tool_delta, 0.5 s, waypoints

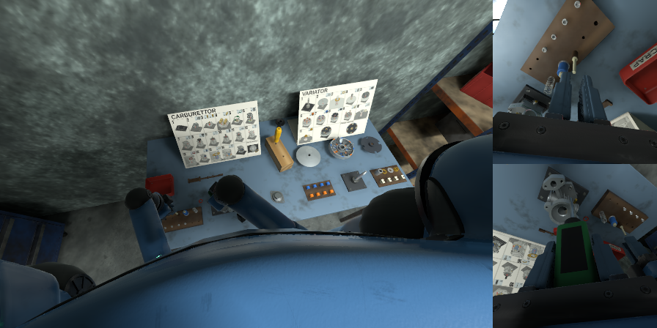R -98 676 209, -25 95 20, -61 0 -79, 46. L -319 812 200, 10 99 10, -67 0 74, 15. Base. Camera 931, 0 89 46, 100 0 0

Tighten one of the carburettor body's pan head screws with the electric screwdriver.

R514499538500500500486 L499500500 B500500500
